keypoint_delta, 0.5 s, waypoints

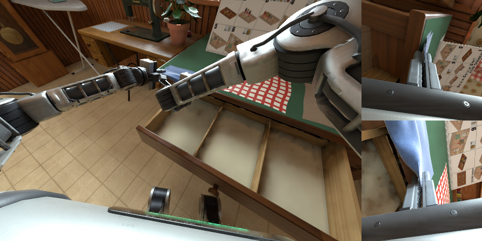R 67 308 431, 49 35 80, 18 -94 29, 5. L -86 308 528, 49 34 80, 18 -94 29, 3. Base. Head 8 52. Camera 1101, 0 79 62, 100 0 0

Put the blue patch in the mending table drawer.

R499501498500495501499504498 L499500499501496500500504498 B500500500 E499500
